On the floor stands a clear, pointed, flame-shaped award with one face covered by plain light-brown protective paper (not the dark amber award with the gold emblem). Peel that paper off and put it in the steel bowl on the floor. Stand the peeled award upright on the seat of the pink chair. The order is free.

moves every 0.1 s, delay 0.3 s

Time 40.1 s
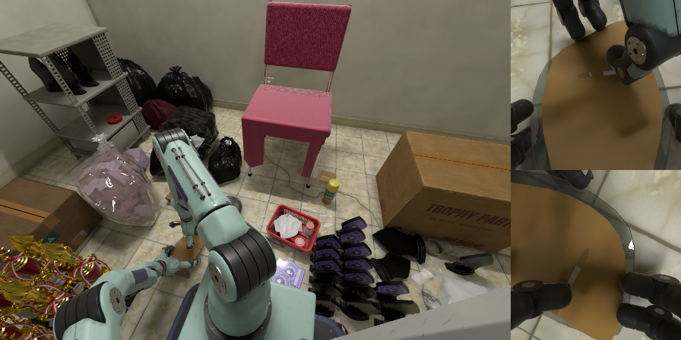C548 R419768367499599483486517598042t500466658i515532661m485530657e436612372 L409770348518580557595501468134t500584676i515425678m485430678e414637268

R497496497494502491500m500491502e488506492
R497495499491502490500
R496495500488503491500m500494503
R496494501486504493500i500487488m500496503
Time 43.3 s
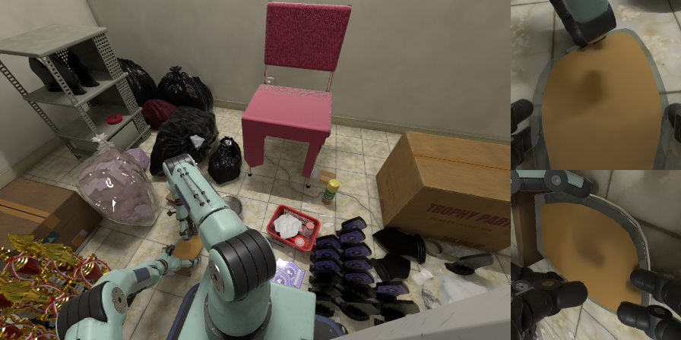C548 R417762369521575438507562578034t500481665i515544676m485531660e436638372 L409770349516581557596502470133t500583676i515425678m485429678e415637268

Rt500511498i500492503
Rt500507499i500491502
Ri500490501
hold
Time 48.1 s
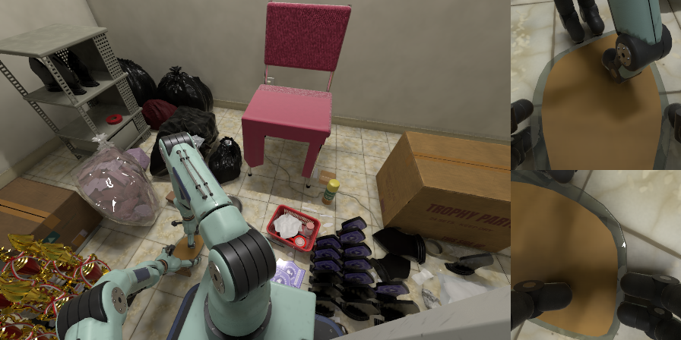C548 R419774371497599483485516598041t500467658i515530658m485530658e438618374 L409770349516581557596502471133t500583676i515425679m485429678e415637268

R501514490t500501502m500504505
R502513488t500502503i500504505 L501506499
R502513486m500504506
R502513485t500500504i500503506
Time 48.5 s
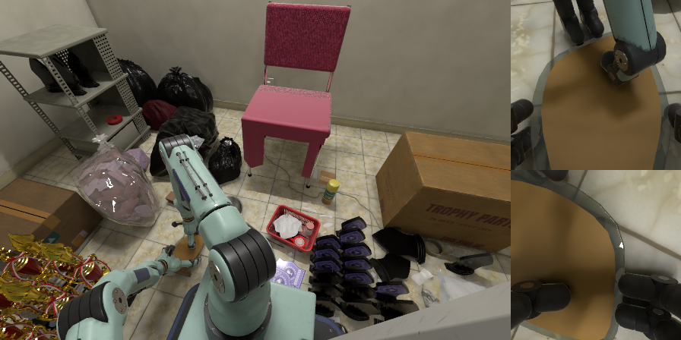C547 R419770373497599484485516598041t500466656i515530657m485529657e438615376 L409767351516581557596501471133t500583676i515425679m485429678e415634271

R502513483i500503505m500503506
R502513482t500497504
R503513481i500502505m500502506
R503513481t500495504i500501505
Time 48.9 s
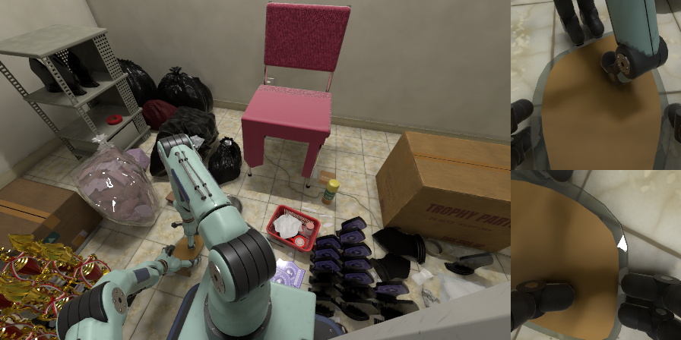C547 R419770372496599485485514598040t500470657i515532659m485532658e437614376 L409766351516580557596501471133t500583676i515425679m485429678e415634271

R503513480t500494503
R504514479t500494503i500498504m500499505
R504514479t500497501i500499502m500499503
R503515480t500502499i500496500m500496500 Lt500464504
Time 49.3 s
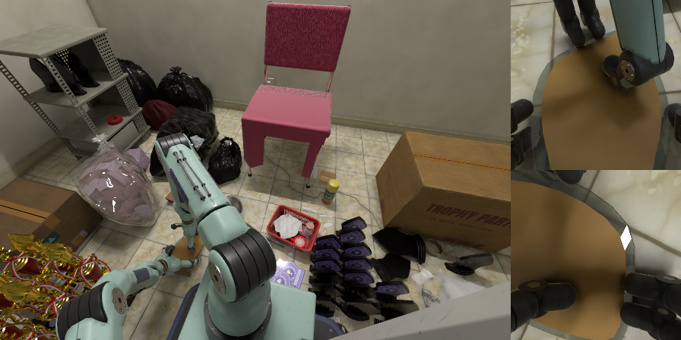C547 R419769370496599487485513598044t500469659i515536661m485536661e436613375 L409766351517580557596501470134t500583676i515425679m485429678e415634270

Rt500505497i500493498m500492498
R503515483t500507497i500490498m500489498
Rt500505498m500490499
Rt500501500i500491500m500492500
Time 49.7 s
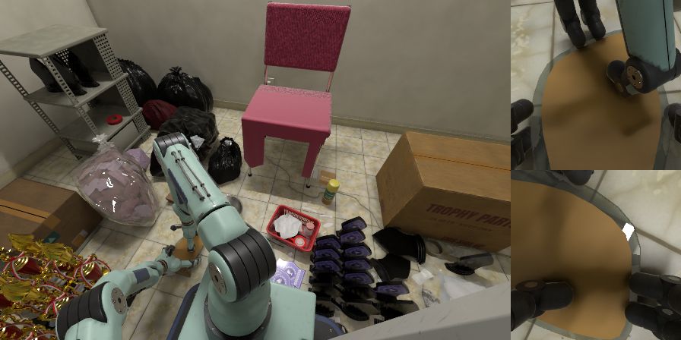C547 R419769369496599488485512598049t500469659i515540661m485540661e435612374 L409766351517580557595501470133t500583676i515425679m485429678e415634270

R503512482t500497501i500493501m500493501
R503512482t500495502i500493501
R503503485
R503489490
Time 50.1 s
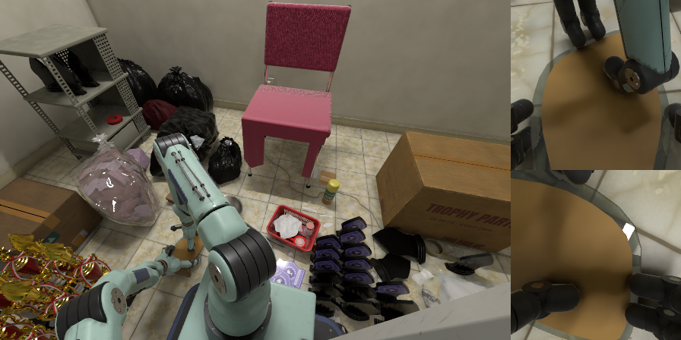C548 R419773367496599488485512598042t500474656i515539659m485539658e435617372 L409770349517580557595502470133t500583676i515425679m485429678e414638268

R502482498t500496501m500494501
R500483502i500496500m500495500
R501491499i500497500m500496500 L500506499
R501494499i500497500 L501506499
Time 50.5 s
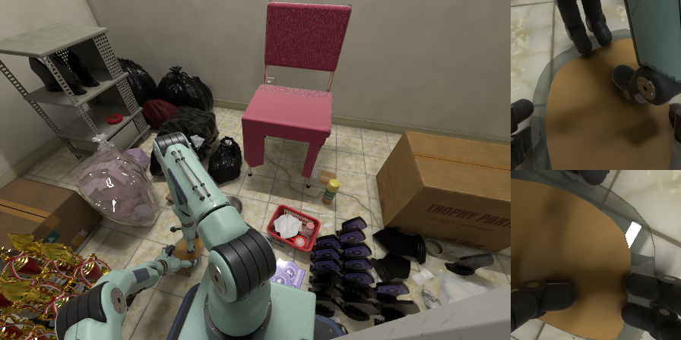C548 R420770364497599484485515598042t500469658i515534660m485534660e436612373 L409770349516580557595502470133t500583676i515425679m485429678e415637268

R501496499
hold
hold
R500501499
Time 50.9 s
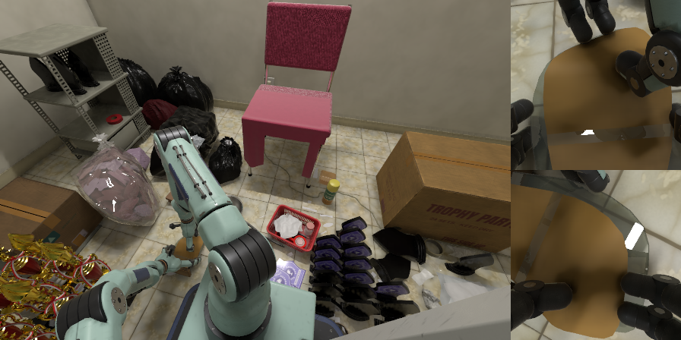C548 R420765364496598483486516598042t500467659i515531660m485531660e437609373 L409770349516581557595502470133t500583676i515425679m485429678e415637268

hold
hold
R500499499499500500500m500500499
R500498500497500499500t500501500
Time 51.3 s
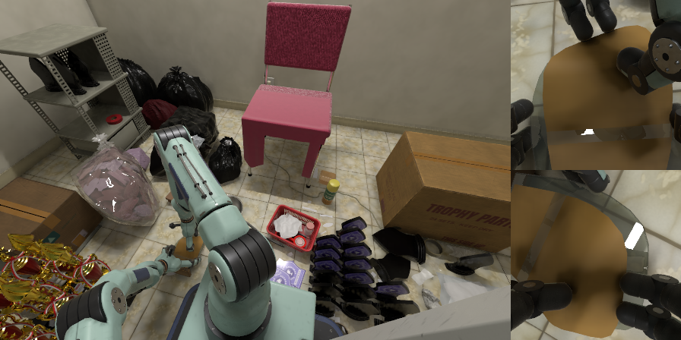C548 R420765364496598483486517598042t500467658i515531660m485531660e437609373 L409770349516581557595502470133t500583676i515425679m485429678e415637268

R499496501494500498500i500499499
R499495501491499497500
R498493501488499496500m500501500
R498491501485499496500
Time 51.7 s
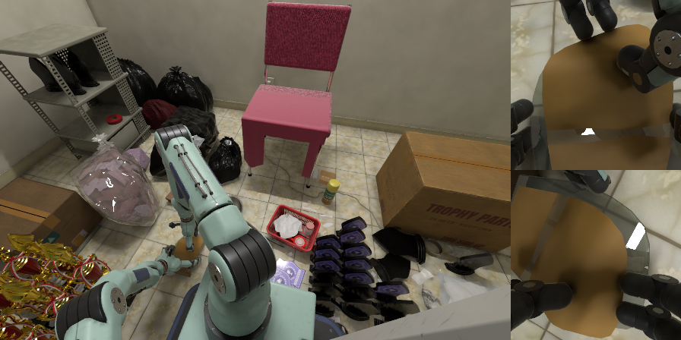C548 R420764364498597477486523596041t500467659i515531660m485530660e438609374 L409770349516581557595502470133t500583676i515425679m485429678e415637268

R498490502484500496500t500499500m500502500
R498491502484500495500
R497492501486500495500i500500501 L501505499
R499493501488500496500
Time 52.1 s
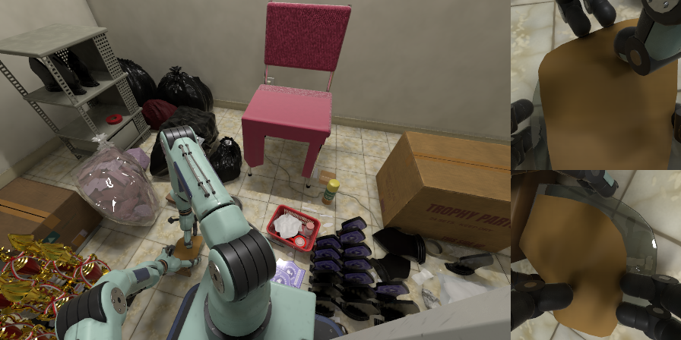C548 R419760364504590457487543589041t500467659i515531660m485531660e442613376 L409770349516581557595502470133t500583676i515425679m485429678e415637268

R499495500491500497500
R499497500494500498500i500501500
R500499500497500499500
Rm500499501
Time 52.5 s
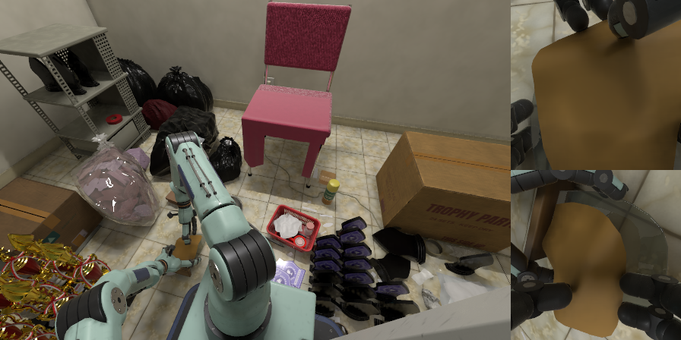C548 R419757364508582444490557582042t500467659i515531660m485532660e442619377 L409770349516581557595502470133t500583676i515425679m485429678e415637268

hold
hold
hold
hold
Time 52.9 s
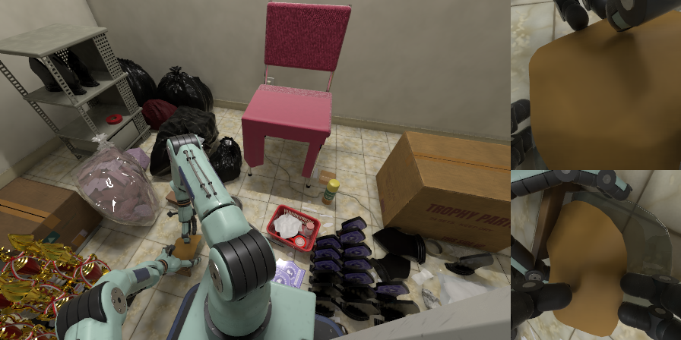C548 R419756364509582443490558581042t500467658i515532660m485532660e442620377 L409770349516581557595502470133t500583676i515425679m485429678e415637268

R500500500499500500500m500500499
R500498500498500500500
R500495500496500499500
R499493501495500499500
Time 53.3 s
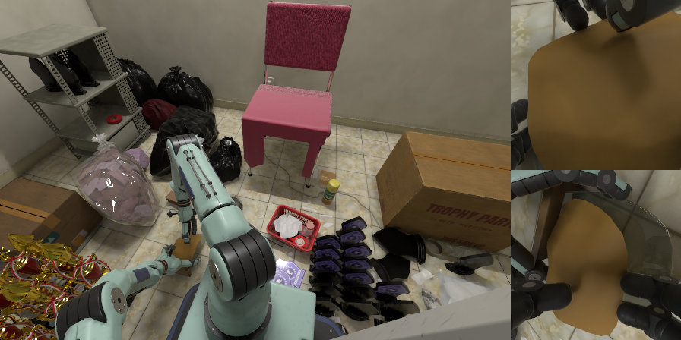C548 R419756364509581442490558581042t500467658i515532660m485531660e442620377 L409770349516581557595502470133t500583676i515425679m485429678e415637268

R499492501494500498500
R500490501493500498500
R500489501492500498500
R499489502492500498500
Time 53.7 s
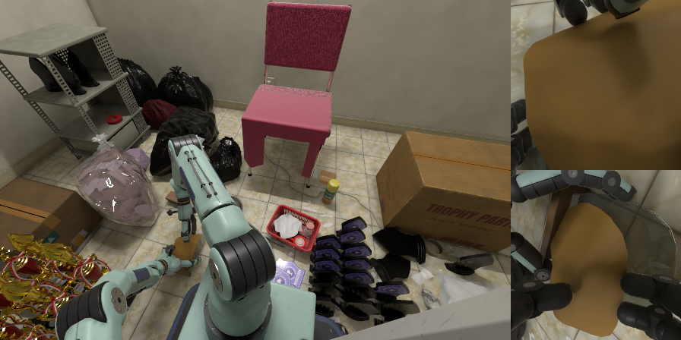C548 R419753364510577437491563577042t500467659i515532660m485531660e443622377 L409770349516581557595502470133t500583676i515425679m485429678e415637268

R499491501492500498500
R499492500493500498500
R500495500495500499500
R500496500497500499500
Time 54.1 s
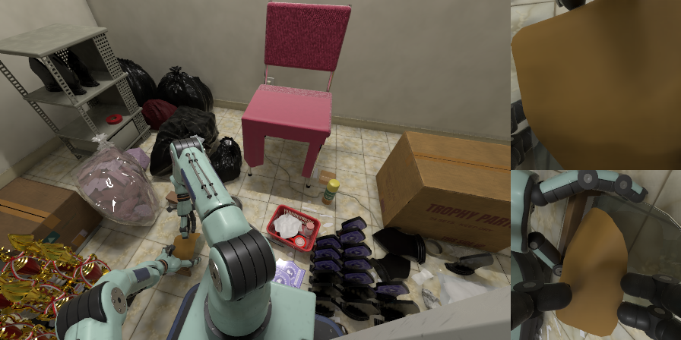C548 R418748364512569428493573568043t500467659i515532660m485531660e443626378 L409770349516581557595502470133t500583676i515425679m485429678e415637268

hold
Rm500501500
hold
hold
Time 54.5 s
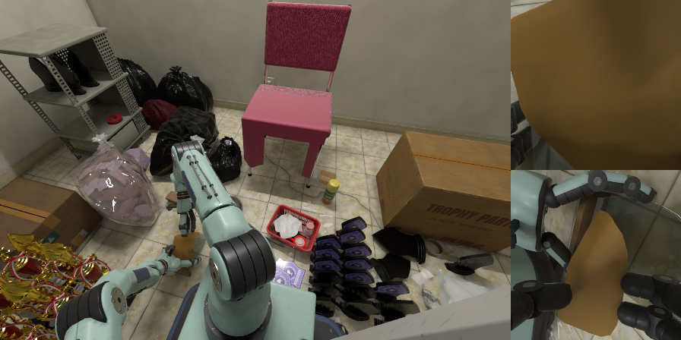C548 R418747364513566426494575566043t500467659i515532660m485531660e443628378 L409770349516581557595502470133t500583676i515425679m485429678e415637268

R500498502
R501494506501501501500
R503489511502501502500
R504485514503501503500m500499500
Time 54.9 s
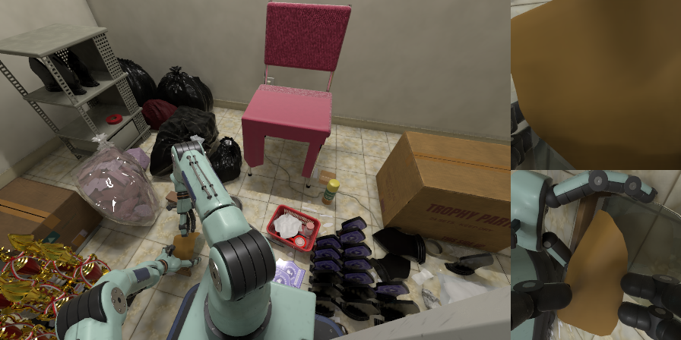C548 R418746365513566426494575566043t500467659i515532660m485532660e443628378 L409770349516581557595502470133t500583676i515425679m485429678e415637268

R506482518505501503500
R508479522505501503500
R513481525505500504500
R518485526505500504500
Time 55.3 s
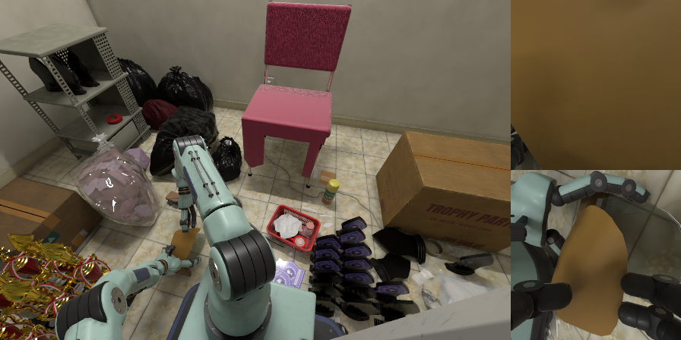C548 R420740372509571430492571570043t500467659i515532660m485532660e447620379 L409770349516581557595502470133t500583676i515425679m485429678e415637268

R524489527505501504500
R528492528505501503500
R531495530505501503500
R532496530505501504500
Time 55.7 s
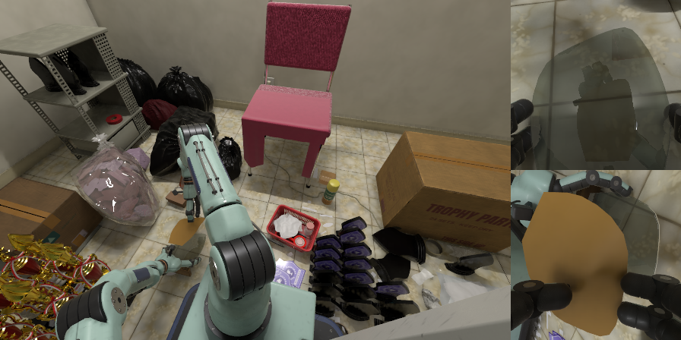C548 R427734381504575434489566575043t500467659i515532660m485531660e454611382 L409770349516581557595502470133t500583676i515425679m485429678e415637268

R534497530505501504500
R534497530505501503500i500499500
R534497530505501503500
R534497530505501503500
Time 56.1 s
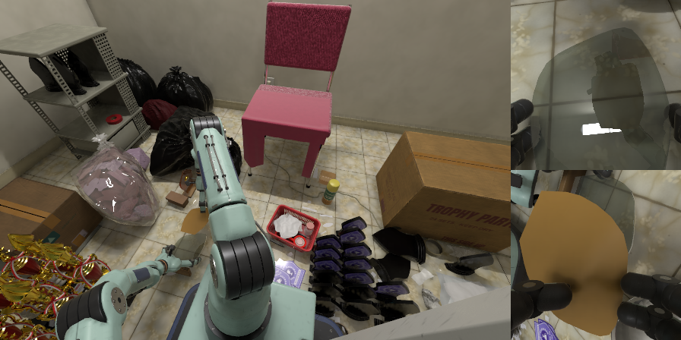C548 R442732395498581441486558580043t500467659i515532660m485531660e464607385 L409770349516581557595502470133t500583676i515425679m485429678e415637268

R533497531506501504500
R532497530506501504500i500500501
R529497526505500503500
R524498522504500502500
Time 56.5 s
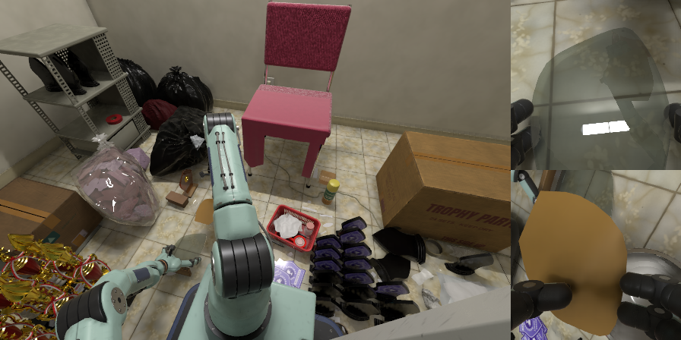C548 R456731408493585447485551584042t500467659i515531660m485531660e474606387 L409770349516581557595502470133t500583676i515425679m485429678e415637268

R517499515
R512499510502501501500
R505500504
R502500502i500501499
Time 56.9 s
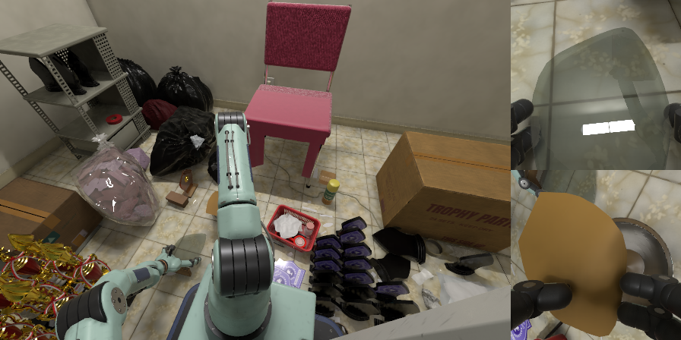C548 R464730416491587451484547587042t500467659i515531661m485531660e481606388 L409770349516581557595502470133t500583676i515425679m485429678e415637268

hold
R500500500
hold
hold
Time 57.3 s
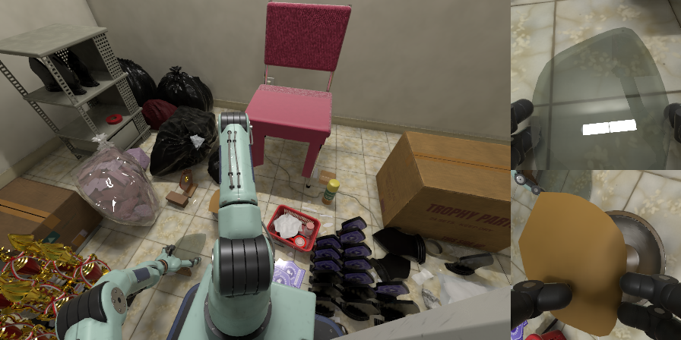C548 R466730417490587452484546587042t500467659i515532660m485531660e483606388 L409770349516581557595502470133t500583676i515425679m485429678e415637268

R500501500502499500500
R500502501504499499500
R500504502507498498500e501487497
R501506504510498498500e500485497
R501508504514497497500
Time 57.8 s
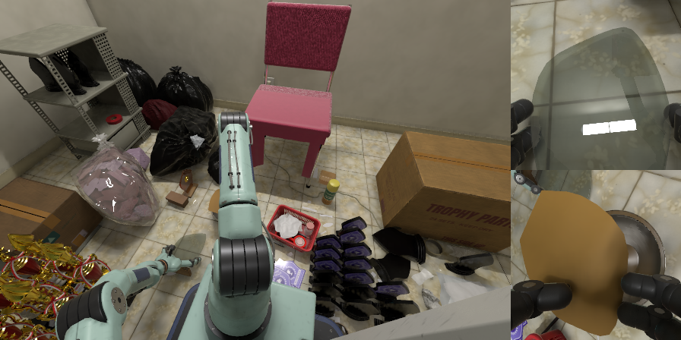C548 R466730417491588454483544588043t500467659i515532660m485531660e482605388 L409770349516581557595502470133t500583676i515425679m485429678e415637268

R501509505517496497500
R500510505518496497500
R502510505518496496500
R501511504517496496500i500499500
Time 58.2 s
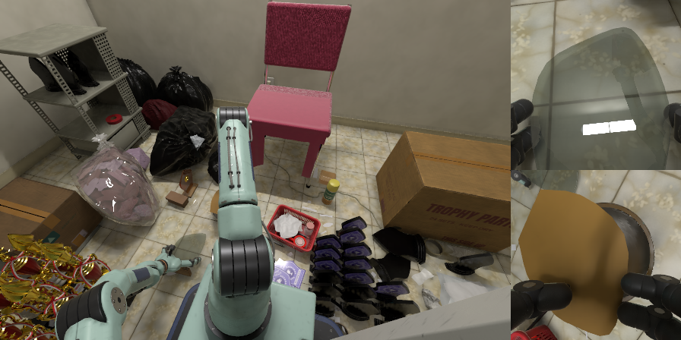C548 R466734419496596471480528594043t500467659i515532660m485531660e481597386 L409770349516581557595502470133t500583676i515425679m485429678e415637268

R500512503515497497500
R500515502512498498500
R499517500509498498500
R500521498i500500501
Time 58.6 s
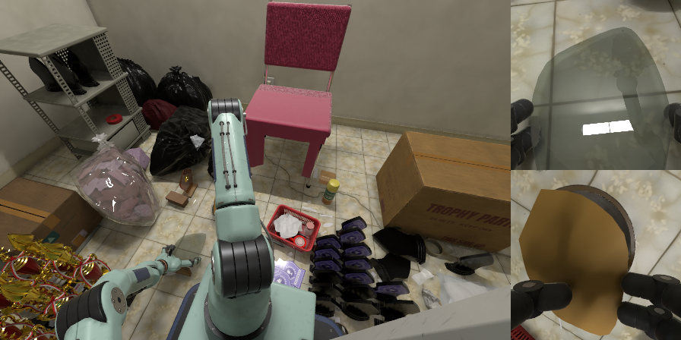C548 R467739422501600494476506597042t500467659i515532660m485531660e476591384 L409770349516581557595502470133t500583676i515425679m485429678e415637268

R499522497502499499500
R500521497501500500500
R499517498
R500512499
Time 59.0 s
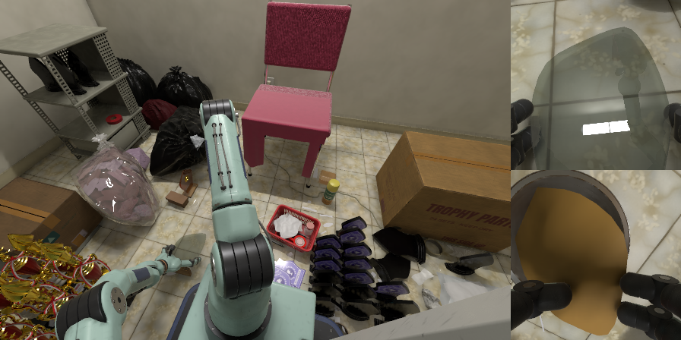C548 R467745422503600502475499597042t500467659i515531660m485531660e472596384 L409770349516581557595502470133t500583676i515425679m485429678e415637268

R499508498
hold
Ri500500499
hold
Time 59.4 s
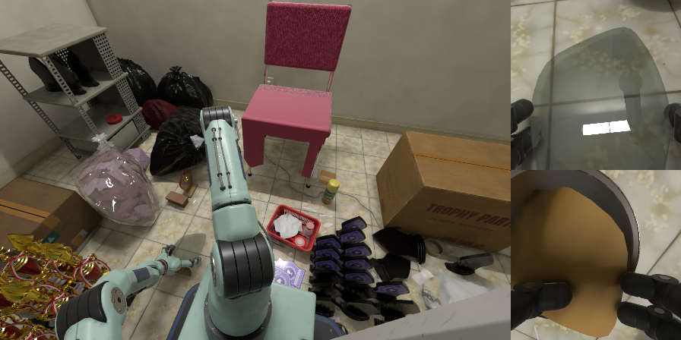C548 R466752421503600503475498597042t500467659i515531661m485531660e471600385 L409770349516581557595502470133t500583676i515425679m485429678e415637268

hold
R500501500
hold
Rt500514503
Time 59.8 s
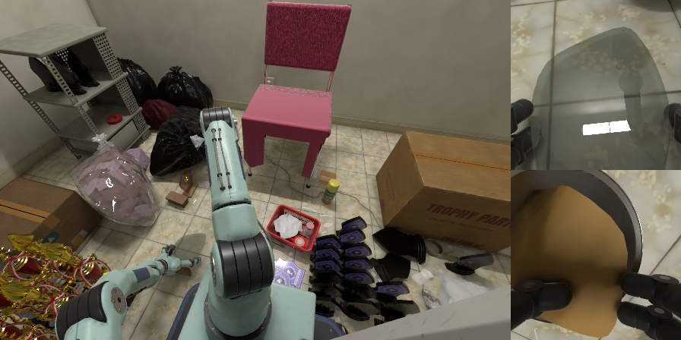C548 R466752421503600503475498597042t500467659i515531660m485531660e471601385 L409770349516581557595502470133t500583676i515425679m485429678e415637268

Rt500513504
Rt500513503
Rt500515500
Rt500513500
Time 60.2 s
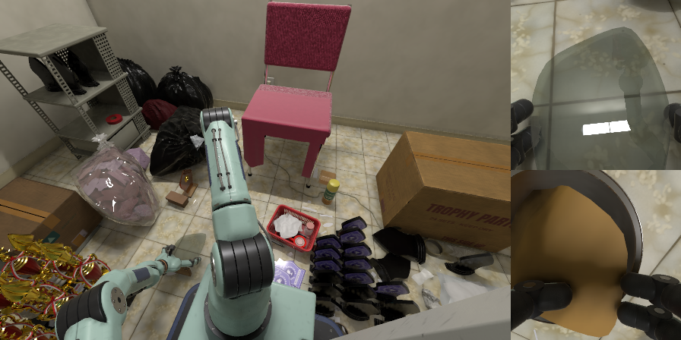C548 R466752421503600503475498597036t500472660i515531660m485531660e471601385 L409770349516581557595502470133t500583676i515425679m485429678e415637268

hold
Rt500504501
Rt500501502
hold
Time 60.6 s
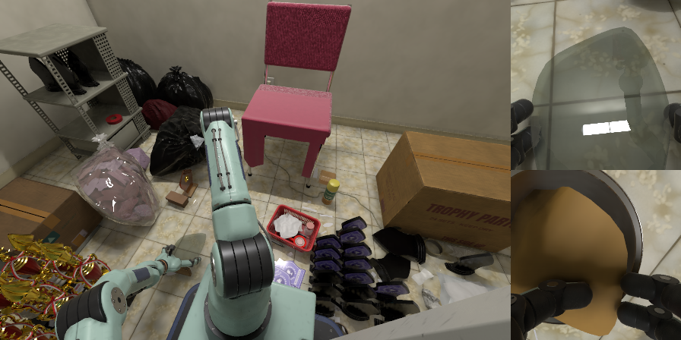C548 R466752421503600503475498597019t500489662i515531660m485531660e471601385 L409770349516581557595502470133t500583676i515425679m485429678e415637268

Rt500499502
Rt500499502
hold
hold
